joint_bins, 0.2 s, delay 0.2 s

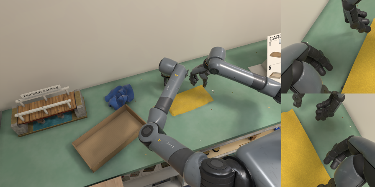R joints 47 34 -38 95 50 -86 21, 619 -97 73, -23 -10 -97, 85 46 -25, 43, tips 17 17 123, 26 76 125, 6 76 124, -15 77 121. L joints 59 32 -49 80 57 -78 21, 661 58 73, -22 12 -97, -83 49 25, 43, tips 17 -17 123, 26 -76 125, 6 -76 124, -15 -77 121. Torso joints 655. Camera -50 464 1027, 60 -19 -77, -38 -92 -7

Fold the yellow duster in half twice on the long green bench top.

121 132 131 140 136 135 106 113 128 128 128 128 128 128 128 128 128 128 128 128 125 130 130 132 138 135 100 115 128 128 128 128 128 128 128 128 128 128 128 128 128
